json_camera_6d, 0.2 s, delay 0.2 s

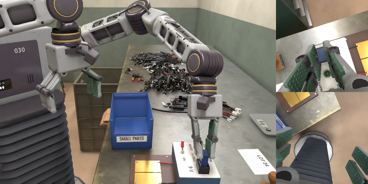R -162 24 599, 0 92 39, -72 27 -64, 112. L 176 154 635, -1 100 -3, -100 -1 2, 17. Camera 521, 0 -92 -39
{"right": {"position": [-0.162, 0.024, 0.599], "rotation": [0.692, 0.283, -0.664, -0.722, 0.267, -0.639], "gripper": 0.112}, "left": {"position": [0.176, 0.154, 0.635], "rotation": [-0.023, -0.032, -0.999, -1.000, -0.011, 0.024], "gripper": 0.017}}

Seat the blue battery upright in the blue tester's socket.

{"right": {"position": [-0.162, 0.024, 0.599], "rotation": [0.692, 0.282, -0.664, -0.722, 0.268, -0.639], "gripper": 0.112}, "left": {"position": [0.176, 0.160, 0.637], "rotation": [-0.023, -0.032, -0.999, -1.000, -0.011, 0.023], "gripper": 0.008}}
